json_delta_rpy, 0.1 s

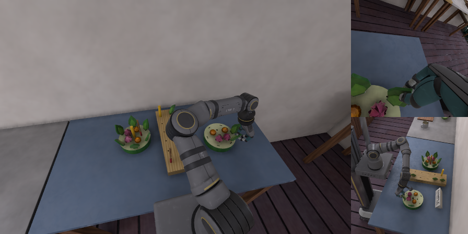R 374 -272 128, 31 18 -93, -79 -50 -36, 4, tips 13 29 105, 17 45 106, 3 46 105. Base. Camera 17 140 744, 66 -15 -74, -23 -97 0

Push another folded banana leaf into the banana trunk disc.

{"arm": {"rotation": {"roll": 0.0, "pitch": 0.0, "yaw": -1.2}, "grip": 0.00}}
